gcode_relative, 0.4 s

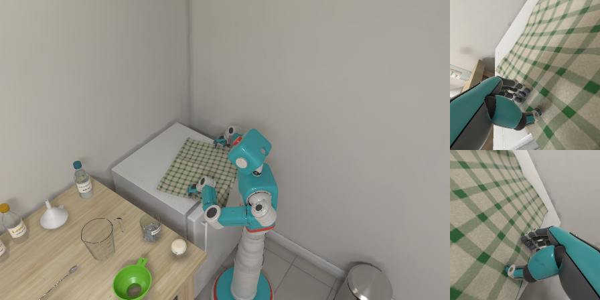R 88 -545 11, 2 -1 -100, 88 -47 2, 39, tips 10 7 82, 14 56 83, 3 56 83, -8 55 80, -18 56 72. L 274 -205 11, -1 -6 -100, -80 60 -2, 27, tips 10 -15 81, 14 -51 83, 3 -53 82, -8 -50 81, -18 -52 72. Camera 400 939 1322, -17 -73 -66, -98 18 5

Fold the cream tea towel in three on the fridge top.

T1 G91 G1 X0.0 Y-0.1 Z-0.3 A0.0 B0.0 C0.0 S19.9
T1 M100 (thumb) 0.7 14.7 -1.1
T1 M100 (index) -0.2 -8.3 0.1
T1 M100 (middle) -0.3 -4.5 -0.2
T1 M100 (ring) 0.0 -4.1 0.0
T1 M100 (little) 0.1 -4.4 0.0
T2 G91 G1 X0.3 Y-0.6 Z-0.5 A0.0 B0.0 C0.0 S20.9
T2 M100 (thumb) -0.2 3.1 1.8
T2 M100 (middle) 0.0 2.5 0.6
T2 M100 (ring) 0.0 4.3 0.0
T2 M100 (little) 0.0 4.3 -0.2
